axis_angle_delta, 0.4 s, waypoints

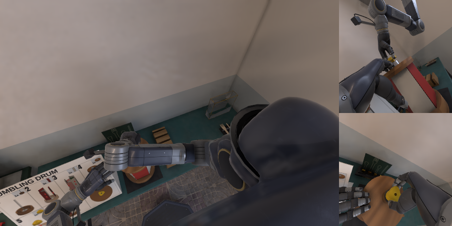R 411 -47 281, 0 0 -100, 87 -50 0, 37, tips 16 21 124, 24 74 125, 6 72 125, -10 43 56, -22 42 51. L 386 58 194, 14 -79 -60, -9 59 -80, 96, tips 15 12 123, 21 -106 124, 4 -106 125, -12 -107 122, -28 -104 102. Base. Camera 94 -42 887, 50 -34 -79, -56 -83 0

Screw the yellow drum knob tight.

right position: -0.3 -0.1 0.0; rotation: -0.25 0.19 0.95 2.3; gripper: 4.0; thumb: 0.0 -0.2 0.0; index: 0.0 0.2 0.0; middle: 0.0 0.2 0.0; ring: 0.0 0.0 0.0; little: 0.1 0.0 0.0
left position: -0.1 0.0 -0.6; rotation: 0.86 0.50 0.09 1.4; gripper: 8.9; thumb: 0.0 0.0 0.0; index: -0.1 1.4 0.3; middle: 0.0 1.2 0.1; ring: -0.1 0.1 0.0
base: 0.0 0.0 0.0
